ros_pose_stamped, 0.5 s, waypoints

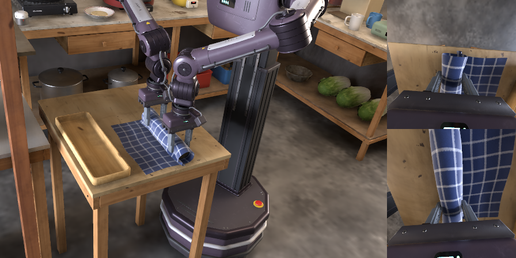R 426 -69 32, -2 1 -100, 94 -34 -2, 47. L 482 88 33, -2 1 -100, 94 -35 -2, 47. Camera 1340 706 774, -70 -47 -54, -61 78 12
right_pose: {position: {x: 0.4255, y: -0.0685, z: 0.0322}, orientation: {x: -0.820, y: -0.573, z: 0.005, w: 0.008}}
right_gripper: {position: 0.0474}
left_pose: {position: {x: 0.4819, y: 0.0879, z: 0.0329}, orientation: {x: -0.821, y: -0.572, z: 0.005, w: 0.008}}
left_gripper: {position: 0.0474}

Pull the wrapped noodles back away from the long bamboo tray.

right_pose: {position: {x: 0.3852, y: -0.0539, z: 0.0323}, orientation: {x: -0.811, y: -0.564, z: 0.089, w: 0.126}}
right_gripper: {position: 0.0436}
left_pose: {position: {x: 0.4416, y: 0.1012, z: 0.0333}, orientation: {x: -0.811, y: -0.564, z: 0.088, w: 0.127}}
left_gripper: {position: 0.0436}
